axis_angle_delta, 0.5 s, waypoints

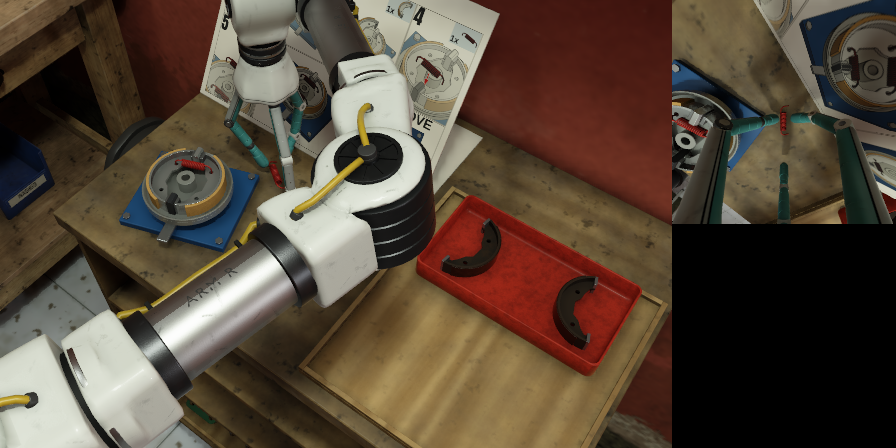R 639 -103 29, -2 -2 -100, 29 -96 1, 65, tips 0 -16 200, 16 9 200, -71 41 200. Base. Camera 43 -523 858, 52 28 -81, 47 -88 0

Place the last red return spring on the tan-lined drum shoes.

position: -0.1 0.0 -1.6; rotation: -0.99 0.14 0.00 0.4; gripper: 6.5; thumb: 0.0 0.0 0.0; index: 0.0 -0.1 0.0; middle: 0.0 0.0 0.0
base: 0.0 0.0 0.0
